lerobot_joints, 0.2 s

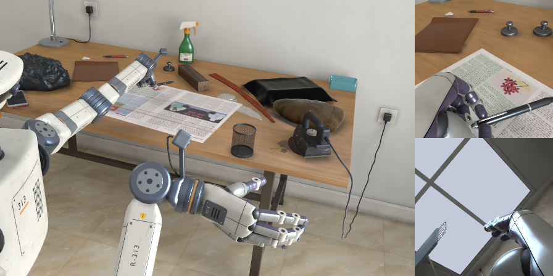R joints 74 32 -37 115 14 -96 134, 639 -180 336, 87 47 -14, 46 -88 -9, 96, tips 15 -12 123, 21 106 124, 4 106 125, -13 107 122, -28 104 102. L joints 53 76 -2 27 10 -64 83, 305 993 56, 37 35 -86, 65 -76 -3, 1, tips 17 -34 106, 19 -56 109, 6 -44 68, -9 -41 60, -21 -40 54. Torso joints 454. Base. Camera 481 -790 784, 4 88 -48, 100 -1 6
{"right_j1.pos": 74.0, "right_j2.pos": 31.8, "right_j3.pos": -37.2, "right_j4.pos": 115.2, "right_j5.pos": 14.1, "right_j6.pos": -95.8, "right_j7.pos": 133.7, "right_grip.pos": 100, "right_thumb_x.pos": 14.9, "right_thumb_y.pos": -11.9, "right_thumb_z.pos": 123.1, "right_index_x.pos": 21.1, "right_index_y.pos": 105.6, "right_index_z.pos": 124.2, "right_middle_x.pos": 3.9, "right_middle_y.pos": 106.2, "right_middle_z.pos": 125.3, "right_ring_x.pos": -12.6, "right_ring_y.pos": 106.7, "right_ring_z.pos": 121.6, "right_little_x.pos": -28.2, "right_little_y.pos": 104.4, "right_little_z.pos": 102.2, "left_j1.pos": 52.8, "left_j2.pos": 75.6, "left_j3.pos": -2.4, "left_j4.pos": 27.1, "left_j5.pos": 10.3, "left_j6.pos": -63.6, "left_j7.pos": 83.1, "left_grip.pos": 1, "left_thumb_x.pos": 17.1, "left_thumb_y.pos": -34.2, "left_thumb_z.pos": 106.3, "left_index_x.pos": 19.1, "left_index_y.pos": -55.9, "left_index_z.pos": 108.6, "left_middle_x.pos": 6.2, "left_middle_y.pos": -44.2, "left_middle_z.pos": 67.6, "left_ring_x.pos": -9.5, "left_ring_y.pos": -41.1, "left_ring_z.pos": 60.0, "left_little_x.pos": -21.1, "left_little_y.pos": -40.0, "left_little_z.pos": 53.9, "t1.pos": 453.8, "forward.pos": 0.0, "left.pos": 0.0, "turn_left.pos": 0.0}

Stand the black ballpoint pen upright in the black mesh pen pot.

{"right_j1.pos": 74.0, "right_j2.pos": 31.8, "right_j3.pos": -37.1, "right_j4.pos": 115.2, "right_j5.pos": 14.1, "right_j6.pos": -95.8, "right_j7.pos": 133.7, "right_grip.pos": 100, "right_thumb_x.pos": 14.9, "right_thumb_y.pos": -11.9, "right_thumb_z.pos": 123.1, "right_index_x.pos": 21.1, "right_index_y.pos": 105.6, "right_index_z.pos": 124.2, "right_middle_x.pos": 3.9, "right_middle_y.pos": 106.2, "right_middle_z.pos": 125.3, "right_ring_x.pos": -12.6, "right_ring_y.pos": 106.7, "right_ring_z.pos": 121.6, "right_little_x.pos": -28.1, "right_little_y.pos": 104.3, "right_little_z.pos": 102.2, "left_j1.pos": 57.0, "left_j2.pos": 75.5, "left_j3.pos": -4.0, "left_j4.pos": 26.5, "left_j5.pos": 8.4, "left_j6.pos": -64.3, "left_j7.pos": 82.1, "left_grip.pos": 0, "left_thumb_x.pos": 18.0, "left_thumb_y.pos": -35.4, "left_thumb_z.pos": 105.7, "left_index_x.pos": 19.6, "left_index_y.pos": -52.2, "left_index_z.pos": 106.5, "left_middle_x.pos": 6.2, "left_middle_y.pos": -44.3, "left_middle_z.pos": 67.2, "left_ring_x.pos": -9.5, "left_ring_y.pos": -41.2, "left_ring_z.pos": 59.9, "left_little_x.pos": -20.8, "left_little_y.pos": -40.0, "left_little_z.pos": 53.8, "t1.pos": 453.8, "forward.pos": 0.0, "left.pos": 0.0, "turn_left.pos": 0.0}
